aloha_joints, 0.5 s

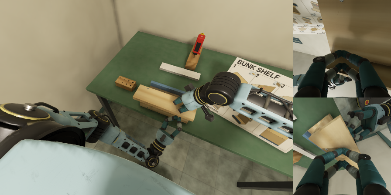R joints 75 30 -87 112 67 -67 -69, 432 31 202, 19 38 -91, -89 46 0, 0, tips 18 -4 129, 19 4 130, -19 5 130, -19 -4 130. L joints 26 15 -104 69 -93 -94 41, 406 17 114, 87 -20 45, 22 97 0, 0, tips 19 3 129, 19 -6 131, -19 -5 130, -19 4 130. Torso joints 763. Base. Head 27 56. Camera 118 32 671, 49 25 -83, 45 -89 0
[0.452, 0.266, -1.810, 1.204, -1.624, -1.646, 0.722, 0.00, 0.019, 0.003, 0.129, 0.019, -0.006, 0.131, -0.019, -0.005, 0.130, -0.019, 0.004, 0.130, 1.306, 0.524, -1.521, 1.953, 1.174, -1.166, -1.211, 0.00, 0.018, -0.004, 0.129, 0.019, 0.004, 0.130, -0.019, 0.005, 0.130, -0.019, -0.004, 0.130, 0.763, 0.000, 0.000, 0.000, 0.465, 0.984]

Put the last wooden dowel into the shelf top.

[0.465, 0.285, -1.805, 1.253, -1.623, -1.635, 0.697, 0.00, 0.019, -0.029, 0.103, 0.019, 0.039, 0.085, -0.019, 0.039, 0.085, -0.019, -0.040, 0.084, 1.287, 0.515, -1.535, 1.932, 1.154, -1.147, -1.217, 0.00, 0.018, 0.028, 0.103, 0.019, -0.040, 0.085, -0.019, -0.039, 0.085, -0.019, 0.040, 0.085, 0.764, 0.000, 0.000, 0.000, 0.464, 0.984]
